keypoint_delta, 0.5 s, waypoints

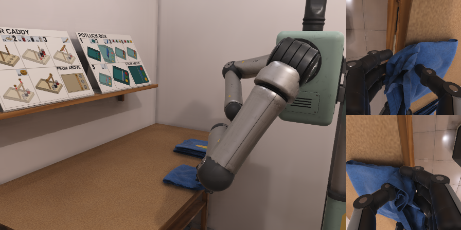R 194 536 1261, -43 89 14, 77 45 -46, 4, tips 0 -10 143, 23 4 144, 0 12 146, -23 7 144. L 144 534 1152, -44 84 30, -78 -53 34, 36, tips 0 28 145, 23 -25 146, 0 -26 147, -23 -26 147. Base. Camera 1363, 1 22 97, 100 -4 0

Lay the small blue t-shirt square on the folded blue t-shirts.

R500500500503502498497498503t500510495i500500500m500491497r500497499 L495497504520517491500498500t500494500i500507500m500508500r500507500
